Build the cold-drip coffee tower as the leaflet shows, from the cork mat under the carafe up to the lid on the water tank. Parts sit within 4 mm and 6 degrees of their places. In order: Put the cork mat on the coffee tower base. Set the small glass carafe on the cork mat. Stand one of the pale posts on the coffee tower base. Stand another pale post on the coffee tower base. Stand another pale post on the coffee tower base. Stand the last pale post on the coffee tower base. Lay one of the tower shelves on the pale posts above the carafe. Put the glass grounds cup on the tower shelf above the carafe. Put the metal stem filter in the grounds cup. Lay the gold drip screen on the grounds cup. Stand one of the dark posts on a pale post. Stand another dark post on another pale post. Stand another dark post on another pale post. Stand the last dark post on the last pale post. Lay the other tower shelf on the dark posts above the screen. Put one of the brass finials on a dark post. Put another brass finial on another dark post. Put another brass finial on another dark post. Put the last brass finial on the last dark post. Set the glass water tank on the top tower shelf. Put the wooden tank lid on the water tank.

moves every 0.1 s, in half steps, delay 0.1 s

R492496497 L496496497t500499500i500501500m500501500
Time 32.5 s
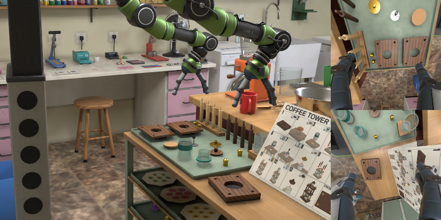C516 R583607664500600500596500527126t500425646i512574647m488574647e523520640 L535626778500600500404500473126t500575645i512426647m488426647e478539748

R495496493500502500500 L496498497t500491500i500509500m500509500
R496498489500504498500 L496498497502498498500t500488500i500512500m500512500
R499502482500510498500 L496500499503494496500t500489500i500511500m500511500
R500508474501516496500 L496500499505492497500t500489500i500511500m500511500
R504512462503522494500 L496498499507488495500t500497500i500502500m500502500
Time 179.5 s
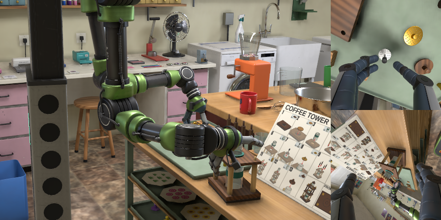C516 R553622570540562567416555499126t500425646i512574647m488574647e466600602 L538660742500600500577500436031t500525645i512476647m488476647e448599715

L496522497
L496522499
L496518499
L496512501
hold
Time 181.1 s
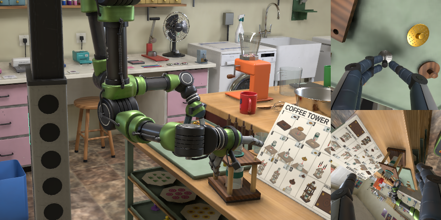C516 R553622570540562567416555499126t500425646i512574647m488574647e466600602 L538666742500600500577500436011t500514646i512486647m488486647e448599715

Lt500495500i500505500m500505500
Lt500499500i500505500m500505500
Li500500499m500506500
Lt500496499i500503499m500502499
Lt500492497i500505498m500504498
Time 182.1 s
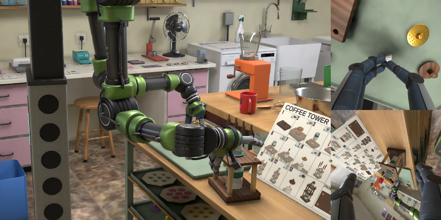C516 R553622570540562567416555499126t500425646i512574647m488574647e466600602 L538666742500600500577500436001t500509646i512491647m488491647e448599715

L498480498
L501468496
L501458492t500495498
L504438488
L505422481
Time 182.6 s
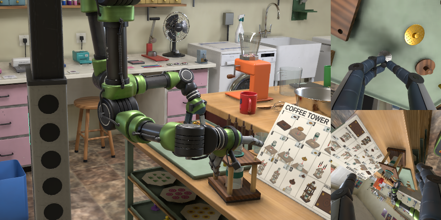C516 R553622570540562567416555499126t500425646i512574647m488574647e466600602 L538661741500600500577500436002t500509645i512490647m488491647e447599714

L510406463
L515404444500504500500
L517416418500510500500
L518432400500516500500i500505498m500504498
L520446388498518500500
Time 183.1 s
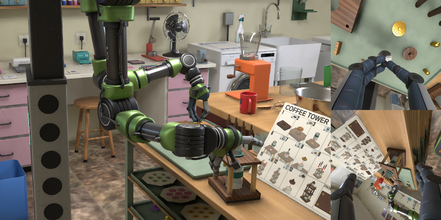C516 R553622570540562567416555499126t500425646i512574647m488574647e466600602 L541643732500600501576500434001t500509645i512490647m488491647e448599713

L523452384498518500500t500494498
L523454382498518500500
L523454382498518500500
L525454384498518500500
L525452386498518500500
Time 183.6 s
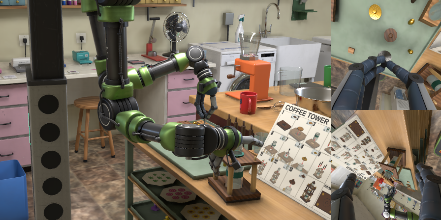C516 R553622570540562567416555499126t500425646i512574647m488574647e466600602 L546632707500600500566500425001t500509646i512491647m488491646e452599710

L521454386498518500500
L517458383498518500500
L519464382500518500500
L525466383500518500500
L525472383498516500500
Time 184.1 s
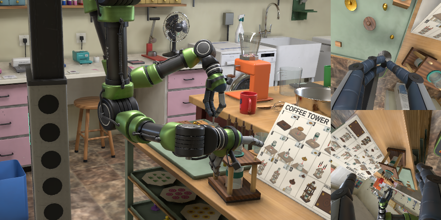C516 R553622570540562567416555499126t500425646i512574647m488574647e466600602 L551623681500600500555500417001t500509646i512490647m488491646e461597706

L525476383498516500500
L523482382498512500500
L523486382498510500500
L525490381498508500500
L525494383498510498500
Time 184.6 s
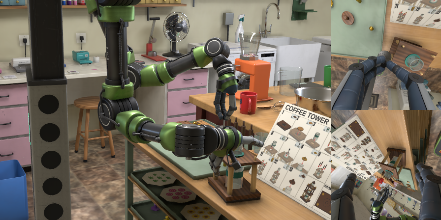C516 R553622569540562567416555499126t500425646i512574647m488574647e466600602 L557618655499600500546501411001t500509645i512490647m488491646e473592696

L524498392498508498500
L517502408498508498500
L511508433
L505514456
L501518480
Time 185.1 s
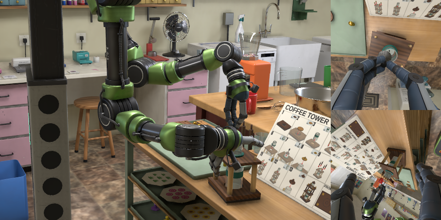C516 R553622569540562567416555499126t500425646i512574647m488574647e466600603 L562618633500600500540500408001t500509645i512490647m488491646e481586686

L499520492
hold
hold
L498500502
hold
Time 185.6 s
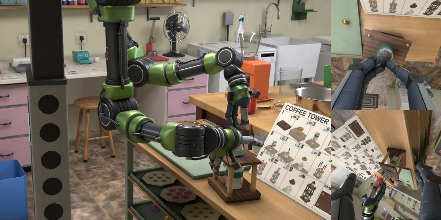C516 R553622570540562567416555499126t500425646i512574647m488574647e466600603 L563622630500600500540500408001t500509645i512490647m488491646e481585685

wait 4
L495498503
hold
hold
hold
L498498500502502500500
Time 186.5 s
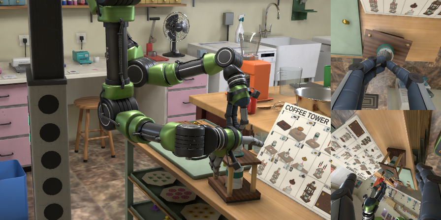C516 R553622569540562567416555499126t500425646i512574647m488574647e466600603 L562622630500600500540500408001t500509645i512490647m488491646e481585685

L498500498
L501502496502500498500
L501504496502500498500
L498504498
hold
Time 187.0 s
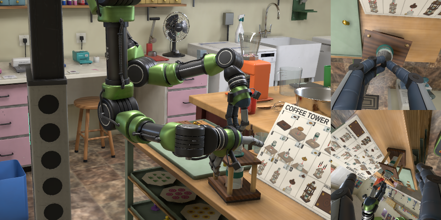C516 R553622569540562567416555499126t500425646i512574647m488574647e466600603 L563623629501600501540501408001t500509645i512490647m488491646e481585685

L496504501
L496506501
L498506502
L498506502
hold
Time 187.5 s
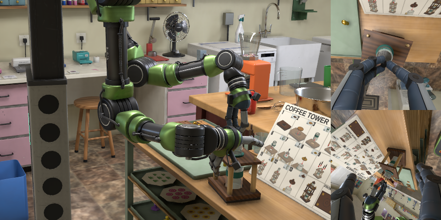C516 R553622569540562567416555499126t500425646i512574647m488574647e466600603 L563624629501600502539501408001t500509645i512490647m488491646e481585685

hold
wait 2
L498502502
L498508502
L498512502
L498514502
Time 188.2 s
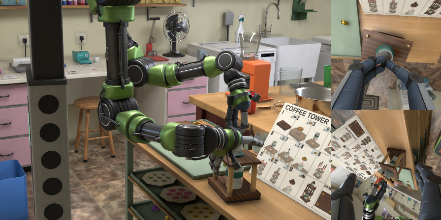C516 R553622569540562567416555499126t500425646i512574647m488574647e466600603 L563625629501600502539501408001t500509645i512490647m488491646e481585685

L498516502
L498516502
L498516502
L498514502
L497510504
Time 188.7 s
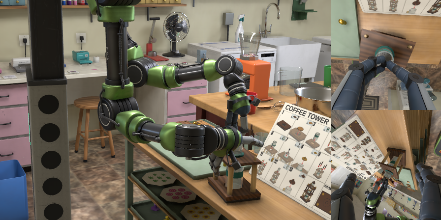C516 R553622569540562567416555499126t500425646i512574647m488574647e466600603 L563629629501600502539501408001t500509645i512490647m488491646e480585685

hold
hold
hold
Lt500495498m500504499
Lt500500498i500500499m500499499
Lt500509500i500492500m500491500
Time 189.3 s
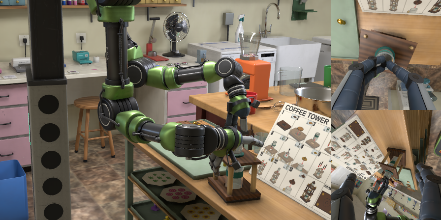C516 R553622569540562567416555499126t500425646i512574647m488574647e466600603 L563630629501600502539501408001t500509645i512490647m488491646e480586685

Lt500515500i500487500m500486500
Lt500514501i500487501m500486501
Li500492500
Lm500496500
Lm500499500
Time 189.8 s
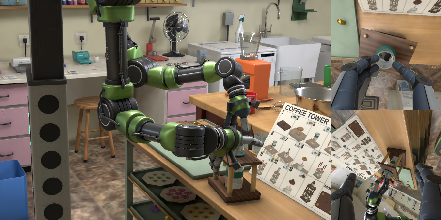C516 R553622569540562567416555499126t500425646i512574647m488574647e466600603 L563630629501600502539501408030t500524646i512477647m488477647e480586685

hold
hold
hold
hold
L498490500
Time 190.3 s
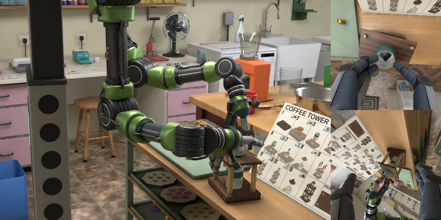C516 R553622569540562567416555499126t500425646i512574647m488574647e466600603 L563630629501600502539501408032t500525646i512476646m488476647e480586685

L497482504
L495474517500498500500
L494474539500494500500
L491482569500490500500
L489494595498488500500
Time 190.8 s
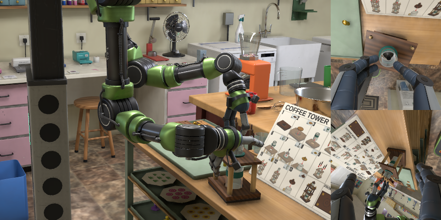C516 R553622569540562567416555499126t500425646i512574647m488574647e466600603 L563626633501600502541501409032t500525646i512476646m488476647e480586686

L486504613498486502500
L484508621498486502500
L484508621500484502500
L487510619500484500500
L489512616500482500500
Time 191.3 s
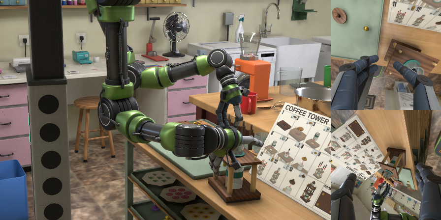C516 R553622570540562567416555499126t500425646i512574647m488574647e466600603 L560627658500600500551500414032t500525646i512476646m488476647e472592697

L492518614500478500500
L494522611500472500500
L495528609502466500500
L495530609502464500500
L494532611502462500500
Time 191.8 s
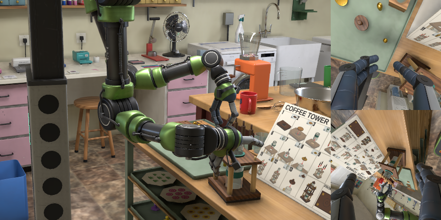C516 R553622569540562567416555499126t500425646i512574647m488574647e466600602 L559632682500600500567500426032t500525646i512476646m488476647e464596705

L494534612500462500500
L494534614500462500500
L492536614502462500500
L492534612502462500500
L494532612502464498500
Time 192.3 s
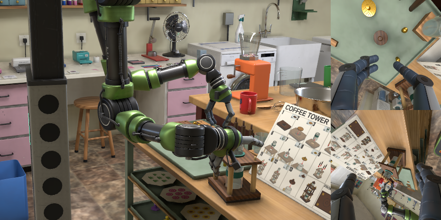C516 R553622570540562567416555499126t500425646i512574647m488574647e466600602 L558640706499600499585500448032t500525646i512476646m488476647e459597710

L495530617502464498500
L495530619500462500500
L496532615500464500500
L502540602500470500500
L509552584502476498500
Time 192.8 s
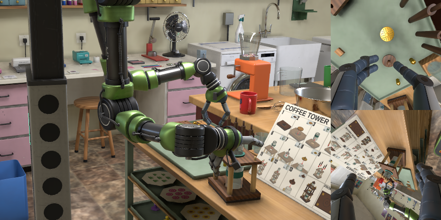C516 R553622570540562567416555499126t500425646i512574647m488574647e466600602 L557647731500600499596500473032t500525646i512476646m488476647e457597714

L518562562502484498500
L524566542502490498500
L519562523502494500500
L512554514
L503544507
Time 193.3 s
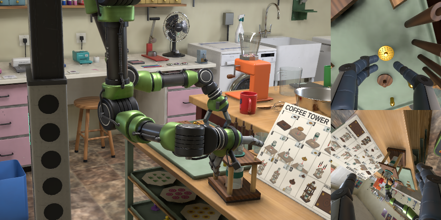C516 R553622570540562567416555499126t500425646i512574647m488574647e466600602 L561660743499600500599500483032t500525646i512476646m488476647e463596718

L499532504
L498518502
hold
hold
L498500500
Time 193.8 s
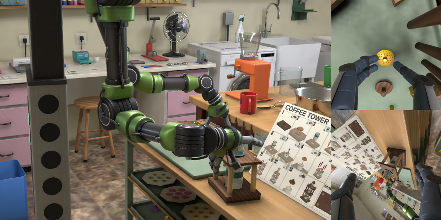C516 R553622570540562567416555499126t500425646i512574647m488574647e466600602 L562666743500600500599500483032t500525646i512476646m488476647e464595719

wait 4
L498498498
hold
hold
hold
L498506500
L500512500
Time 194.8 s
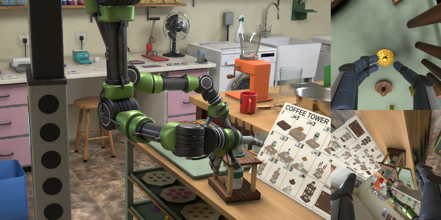C516 R553622570540562567416555499126t500425646i512574647m488574647e466600602 L562666743500600500599500483032t500525646i512476646m488476647e464595718

L500518500
L500520502
L500518502
L500516502
L500510500
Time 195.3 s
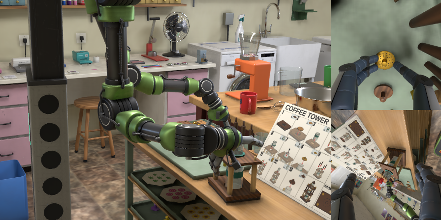C516 R553622570540562567416555499126t500425646i512574647m488574647e466600602 L562670743500600500599500483032t500525646i512476646m488476647e465595719

hold
hold
hold
L498496500
hold
hold
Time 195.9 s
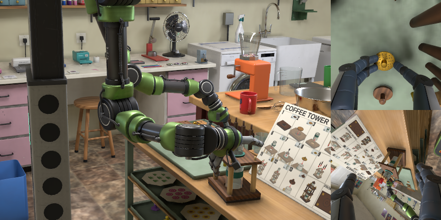C516 R553622570540562567416555499126t500425646i512574647m488574647e466600602 L562671743500600500599500483032t500525646i512476646m488476647e466595719

L496498499
hold
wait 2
Lt500495500i500504500m500504500
Li500505500m500505500
Lt500495500m500505500
